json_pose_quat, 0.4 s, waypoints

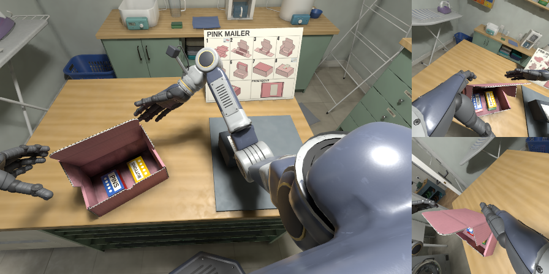R 493 -109 1051, -54 73 -42, 83 37 -42, 28, tips 55 104 75, 27 144 97, 5 150 106, -18 145 97, -40 123 85. L 435 134 1106, -10 -77 -63, -97 -6 22, 96, tips 15 27 113, 21 -123 112, 4 -125 111, -12 -124 110, -29 -119 90. Base. Head -32 52. Camera 98 -40 1471, 52 -33 -79, -53 -85 0
{"right": {"position": [0.493, -0.109, 1.051], "rotation": [0.525, -0.548, -0.640, -0.118], "gripper": 0.028, "thumb": [0.055, 0.104, 0.075], "index": [0.027, 0.144, 0.097], "middle": [0.005, 0.150, 0.106], "ring": [-0.018, 0.145, 0.097], "little": [-0.040, 0.123, 0.085]}, "left": {"position": [0.435, 0.134, 1.106], "rotation": [0.361, 0.688, -0.584, 0.235], "gripper": 0.096, "thumb": [0.015, 0.027, 0.113], "index": [0.021, -0.123, 0.112], "middle": [0.004, -0.125, 0.111], "ring": [-0.012, -0.124, 0.110], "little": [-0.029, -0.119, 0.090]}, "base": [0.000, 0.000, 0.000], "head": [-0.560, 0.906]}

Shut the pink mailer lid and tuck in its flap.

{"right": {"position": [0.519, -0.101, 1.036], "rotation": [0.511, -0.517, -0.687, -0.027], "thumb": [0.055, 0.104, 0.074], "index": [0.026, 0.143, 0.097], "middle": [0.004, 0.153, 0.102], "ring": [-0.018, 0.144, 0.097]}, "left": {"position": [0.447, 0.126, 1.109], "rotation": [0.321, 0.690, -0.631, 0.149], "thumb": [0.015, 0.024, 0.116], "index": [0.021, -0.117, 0.118], "middle": [0.004, -0.118, 0.118], "ring": [-0.012, -0.117, 0.116], "little": [-0.028, -0.115, 0.094]}, "head": [-0.559, 0.906]}
